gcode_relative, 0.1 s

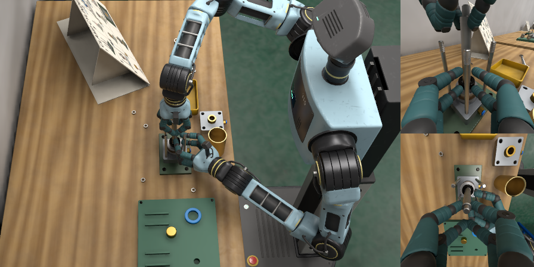R 459 -9 187, 0 0 -100, -100 -1 0, 9, tips 18 -13 130, 19 12 130, -19 5 130, -19 -5 130. L 440 -11 96, 69 -70 -17, -71 -71 0, 13, tips 18 15 131, 19 -15 131, -19 -15 131, -19 15 131. Base. Camera 497 816 1447, -7 -54 -84, -100 6 5

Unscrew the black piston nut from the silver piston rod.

T1 G91 G1 X-3.8 Y-1.7 Z0.1 A-0.2 B0.0 C12.1 S0.0
T2 G91 G1 X0.0 Y0.0 Z0.0 A0.0 B0.0 C0.0 S13.5
